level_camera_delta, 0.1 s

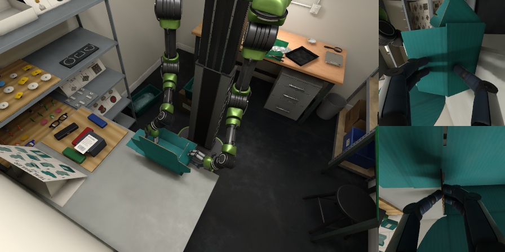R -179 1121 662, -17 88 -45, 92 -1 -39, 0, tips 0 -6 145, 12 8 147, -12 8 146. L 78 1087 575, -85 29 44, 19 95 -26, 49, tips 0 33 146, 12 -34 147, -12 -32 147. Base. Camera 1979, 5 80 60, 100 -6 0

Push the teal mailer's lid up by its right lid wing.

R502505503490499505500t500525484i500477488m500481490 L500500500500499500501t500500500i500501499m500500500 B500500500
